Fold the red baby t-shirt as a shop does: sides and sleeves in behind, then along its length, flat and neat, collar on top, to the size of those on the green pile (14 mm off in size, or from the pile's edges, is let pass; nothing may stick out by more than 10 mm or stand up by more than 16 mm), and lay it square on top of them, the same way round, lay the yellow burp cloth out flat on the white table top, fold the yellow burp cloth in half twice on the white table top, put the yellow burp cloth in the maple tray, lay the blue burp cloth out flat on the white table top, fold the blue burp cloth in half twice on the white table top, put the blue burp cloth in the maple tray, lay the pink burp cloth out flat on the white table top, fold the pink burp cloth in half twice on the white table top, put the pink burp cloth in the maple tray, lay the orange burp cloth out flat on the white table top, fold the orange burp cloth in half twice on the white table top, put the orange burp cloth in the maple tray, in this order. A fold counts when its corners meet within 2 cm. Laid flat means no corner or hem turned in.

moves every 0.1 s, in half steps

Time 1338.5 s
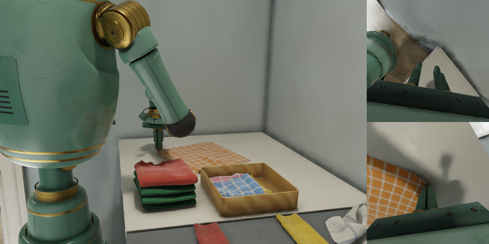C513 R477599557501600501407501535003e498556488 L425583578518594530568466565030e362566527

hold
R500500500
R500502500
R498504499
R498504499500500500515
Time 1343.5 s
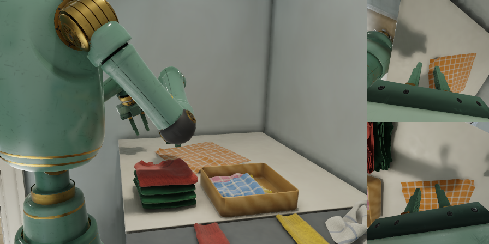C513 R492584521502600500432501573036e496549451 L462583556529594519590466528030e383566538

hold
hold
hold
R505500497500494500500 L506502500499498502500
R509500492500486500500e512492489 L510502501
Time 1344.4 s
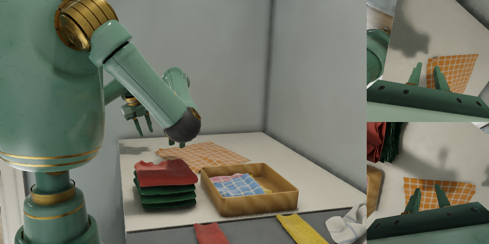C513 R495584518502600501421501561036e499547448 L466584556526595518590470532030e389566536

R517502489498474499500 L519506503496496505500e521496518
R519502490498474499500 L519506503496496505500e525496513
R517502489500474500500 L519508503496496505500e523496509
R516502487500472500500 L519508503496496505500e523494509
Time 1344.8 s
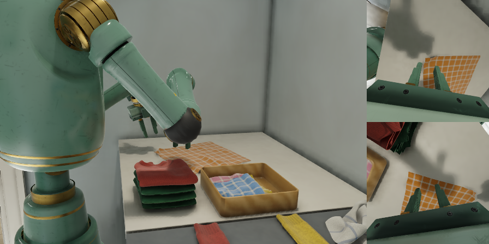C513 R499585516502600501410501543036e499548445 L470586557522596516590474536030e394565539

R516502487498472499500 L518506500496494505500e525492511
R516504490498470499500 L518508500495494506500e524494512
R516504490500470500500 L516510503495496506500e522494514
R516506490500470500500 L515512504495496506500e518494515
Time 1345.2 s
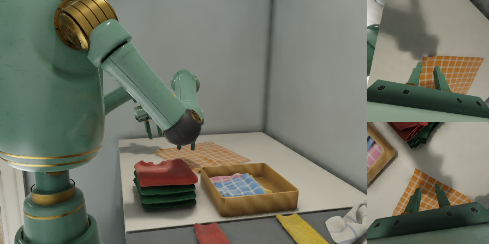C513 R503586513502600501402502522036e499548443 L474588557516598513589480540030e400563542

R516506490498470499500 L514512502496494505500e518494515
R515504492498470499500 L514510502496494505500e518494513
R514506493500470500500 L512510502495496506500e518492507
R512508495500470500500 L512510502495496506500
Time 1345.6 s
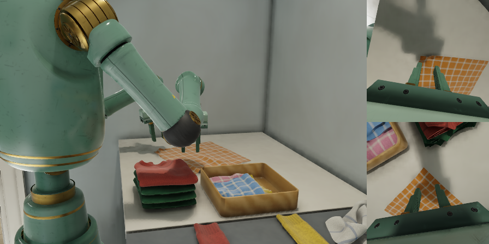C513 R507587512502600501400502498036e499548441 L477591558511599510588485544030e404562544

R511508493500470500500 L512510502496496505500
R511510493500472500500 L510510503495496503500
R511514496502472501500 L509512502493496505500
R510516498502472501500 L509510502493496505500
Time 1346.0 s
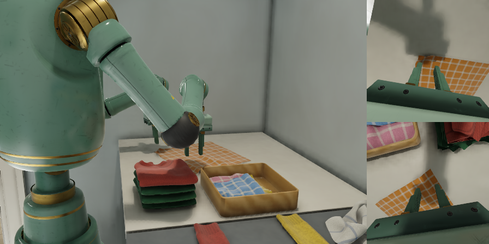C513 R509590511501600501403501476036e498549440 L480593558507600506588491547030e408560545

R508518496502476501500 L507510501496496505500
R507520495502478501500 L504510501497496503500
R504522495502478501500 L504510501496498502500
R503520497502480501496 L504510501495498503505
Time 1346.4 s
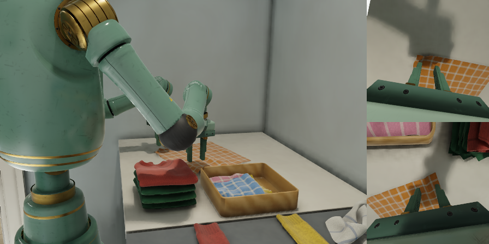C513 R511594510500600502408500460036e496550439 L481595558504600504587495550030e410559546

R504516498502484501500e488510498 L504508501497498503500
R504514498501486498500e490508499 L503506500497498503496
R501508498501492498500
L498500499
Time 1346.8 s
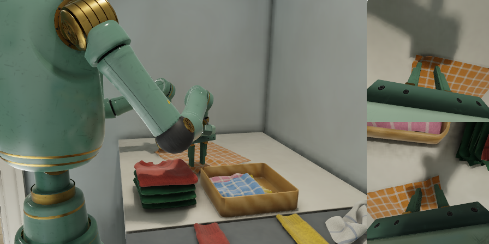C513 R512598509499600503414501449032e495551438 L482597558502600501586498551032e412558546

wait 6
R498500499
hold
hold
R498498499
hold
R500500500 L500500500
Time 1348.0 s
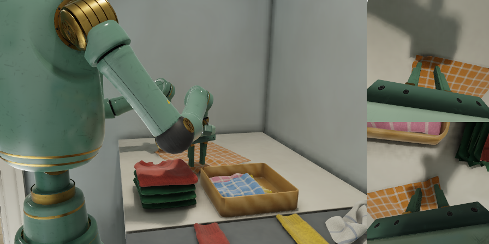C513 R512598509499600503414501449032e495551438 L482597558502600501586498551032e411558546

R500506500 L500506500
R500512500499498502500 L500512500
R498516499 L500516500
R498516499 L502520501
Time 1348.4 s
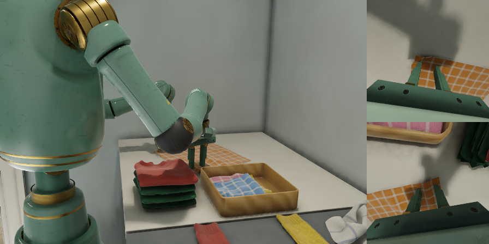C513 R512599509498600502414500448032e494551438 L482599558502600501586498551032e411558547

R498514499 L502518501
R500512500 L500514500
R500510500 L498510499
hold
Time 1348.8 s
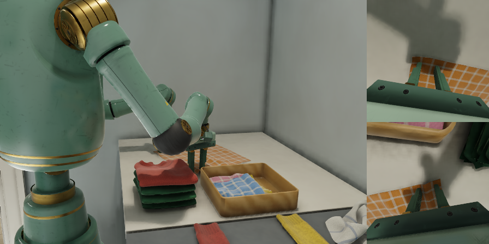C513 R512603509498600503414500448032e493552438 L482603559502600501586498551031e411558549

R498502499
hold
L498502499
hold
R493502496 L496502499501500498500
R485502496500502500505 L490502499501502498505
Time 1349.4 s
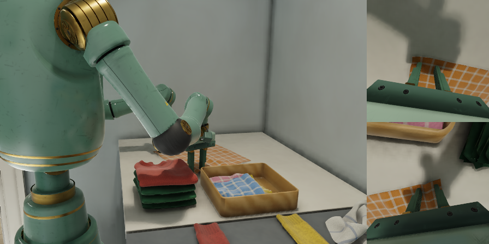C513 R511603509499600503414500448032e493552438 L482603558502600501586498551031e410559548

R480502493500504500500 L484502500500504500500
R477502493500506500500 L484502500500504500500
R475502495 L482502500500504500500
R472502492499504502504 L480502499500506500505
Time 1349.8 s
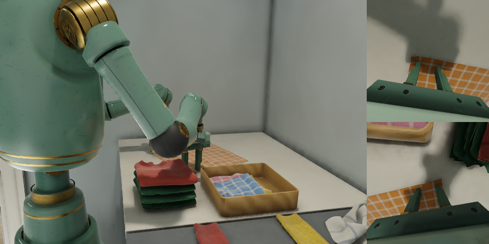C513 R507603508499600503413500451037e492553436 L479603558502600501587498548036e407560548

R471502491499506502500 L480502499500506500500
R470500493500506500500 L479504500500506500500
R468500491500506500500 L479502500500506500500
R468500491500506500500 L476502501500506500500
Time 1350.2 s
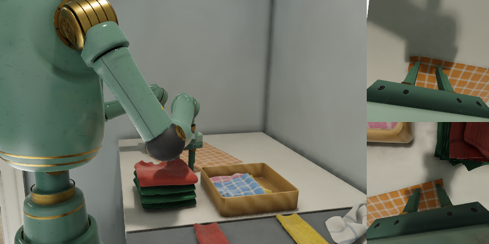C513 R500603506499600503411500455041e489554434 L475603558502600501590497544041e403561548

R467500493500506500500 L476504501500506500500
R467502493499506502500 L477502499500506500500
R470502493499506502500 L477502499500506500500
R470502493500506500500 L479504500502506501500
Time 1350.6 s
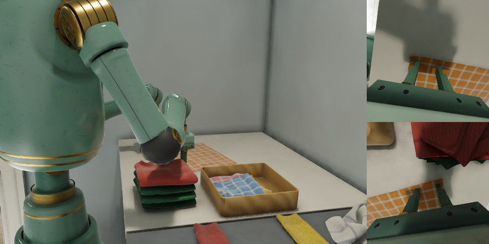C513 R494603505499600502409500459041e487556432 L471603558503600501591497541041e399563548

R471502491500506500500 L480502502502506501500
R472502492500504500500 L480502499499506502500
R475502495500504500500 L482502500
R477502493499504502500 L483502501500504500500
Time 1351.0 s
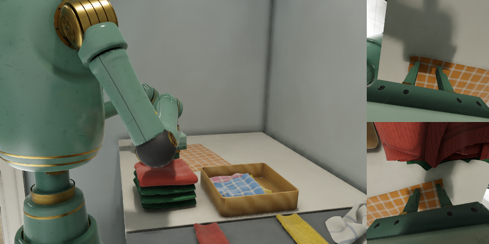C513 R487603503499600503407501463041e484557430 L467603558502600501593498537041e396564547

R480502493499504502500 L484502500
R483502496500504500500 L487502500500504500500
R488502498 L492502501
hold
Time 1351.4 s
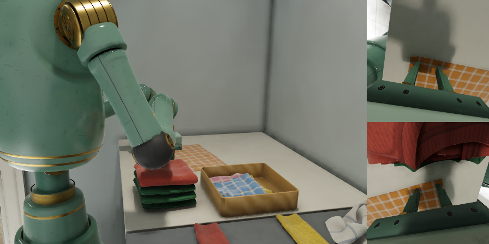C513 R484603502499600503406500466041e483557429 L464603558502600501594498534041e394564547

hold
hold
R500494500 L497498500503500497500
R500486500503498500500 L497492500507500495500
R500482500 L498486499508498494500
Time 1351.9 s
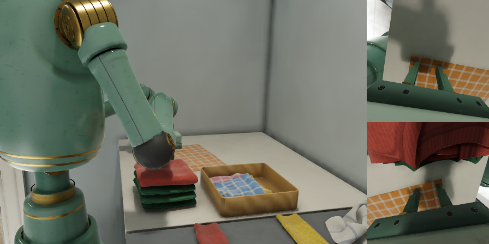C513 R484602502499600503406500466041e483557429 L464602558504600502594496534041e392565547

R498482499503498500500 L498484499506498492500
R494482498501500498500 L494484498506500492500
R488482498 L491482495506500492500
R483484496 L482484490506500492500
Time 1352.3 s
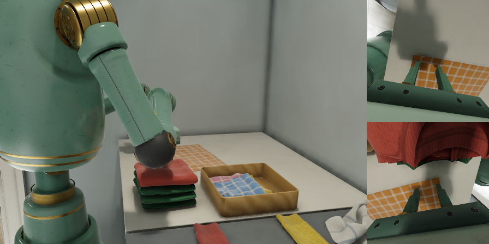C513 R483598502500600505406502465041e484556428 L463598558510599508593488535041e389565547

R478488495500500500497 L476486488506500492495
R480492496 L476488488505498494500
R483494496 L478490489505498497500
R488496498 L486496491
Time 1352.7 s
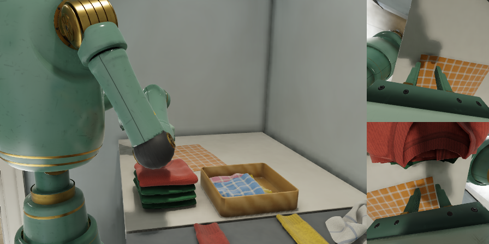C513 R478595501500600505406502465038e484557428 L458596555515598512592482535036e382566545

hold
R500500500 L500500500
R500500500500500500503
hold
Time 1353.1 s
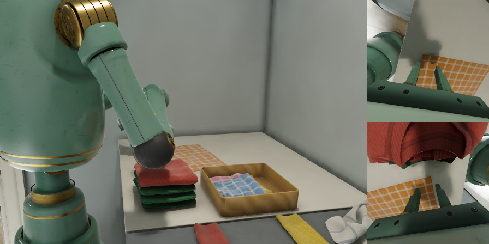C513 R478595501500600505406502465040e484557428 L457596555514598513592482535036e382566545

R500500500500500500496
hold
hold
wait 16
R498504499 L497504500499500502500
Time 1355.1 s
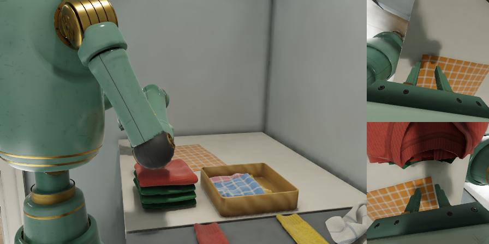C513 R478595501500600505406502465036e483557428 L457596555514598513592482535036e382566545

R498512499 L497514500495502506500
R497520500 L496522499492502509500
R496524499 L494524500489500509500
R496524499 L493524502489500509500
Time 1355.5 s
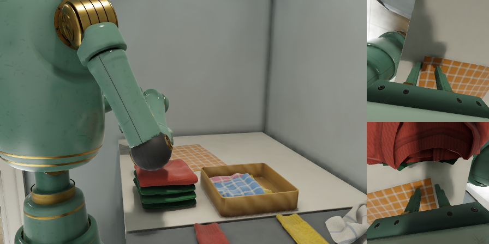C513 R477600501500600504406502465036e482557427 L457600555509599507593489535036e383566545

R496522499501500498500 L493522499492500509500
R497518500 L496516499495500506500
R500510500 L498508499497500503500
L500506500
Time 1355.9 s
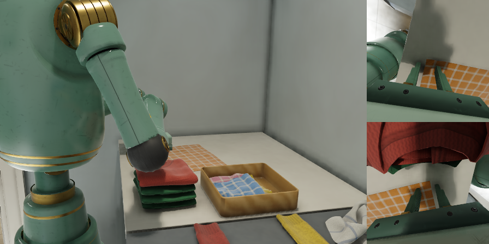C513 R477603501501600505406503465036e480558427 L456603555504600503594496535036e384566544

L500504500
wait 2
L500502500
R498502499
R500502500499500502496 L500502500500500500495
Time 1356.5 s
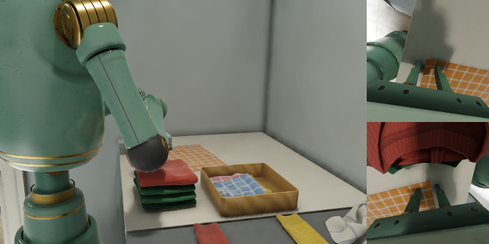C513 R477603501501600505406503465036e480558427 L456603555503600502594496535036e385566544

R503502500 L502502501
R504502501500498500497 L505502504501500498495
R506502502 L507502504
R506502502500500500497 L507502504501500498495
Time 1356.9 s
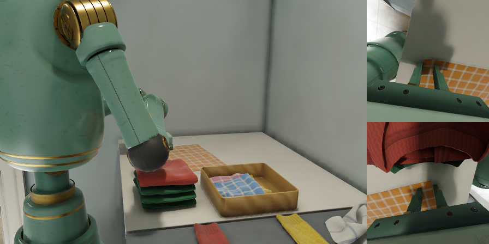C513 R478603501501600505407503464025e481558427 L456603555503600502594496535022e385566544

R506502502 L507502504
R506504502499500502497 L506502502500500500495
R507502501 L506502502
R507502501500500500497 L506502502500500500495
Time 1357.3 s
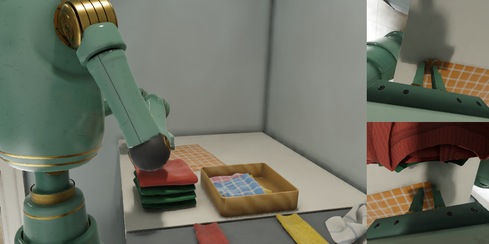C513 R479603502501600505407502464019e481558427 L458603556503600502594496535013e386566545

R506504502 L506502502
R504504501500502500497 L503502503500500500497
R504502501 L505502504
R504502501500500500497 L505504504500500500497
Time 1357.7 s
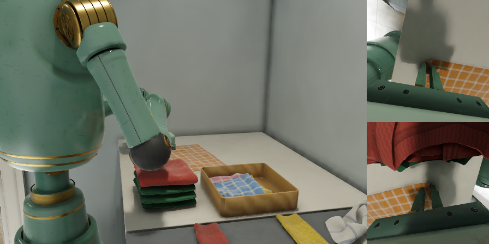C513 R480603502501600505406503465013e482558428 L459603556503600502594496535007e387566545

R507502501 L504502501
R504502501500500500497
L502504501
R503504500499500502497
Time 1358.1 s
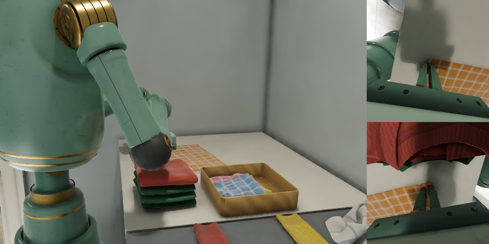C513 R480603502501600505406503465004e482557428 L459603556504600502594496535006e388566545

hold
R500502500500500500497
L499502502
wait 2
L500504500
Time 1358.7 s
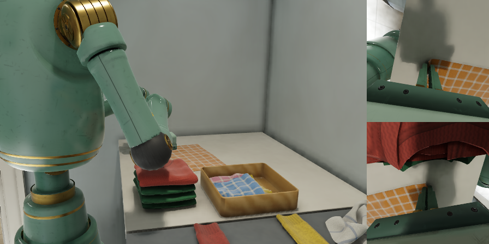C513 R481603502501600505406503465003e482557428 L459603556504600502594496535006e388566545

R500504500500500500507
hold
R500502500 L499502502
hold
L500504500
hold
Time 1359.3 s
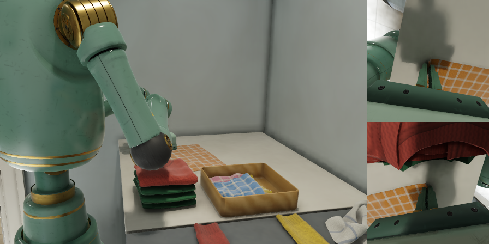C513 R481603502501600505406503465003e482557428 L459603556504600502594496535006e388566545

hold
hold
L499502502
hold
hold
L499504502
hold
R500504500
hold
hold
R500502500
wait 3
L499502502
hold
hold
L500504500
hold
hold
R500504500
hold
R500502500 L499502502
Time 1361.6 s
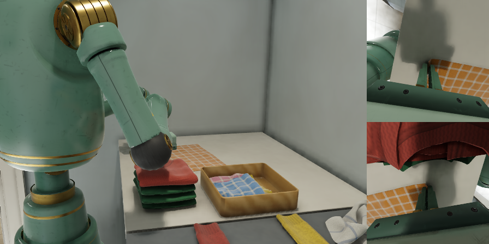C513 R481603502501600505406503465003e482557428 L459603556504600502594496535006e388566545

hold
hold
L497504500
hold
hold
L499504502502500501500
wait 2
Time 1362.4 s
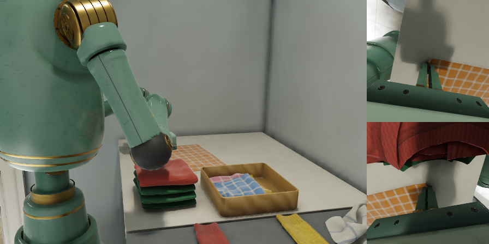C513 R481603502501600505406503465003e482557428 L459603556503600503594496535006e388566546

R500504500
L499502502
R500502500
L500504500
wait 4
R503488500500500500506 L502488501504500495497
R506472502501500498500 L506474502506500492500
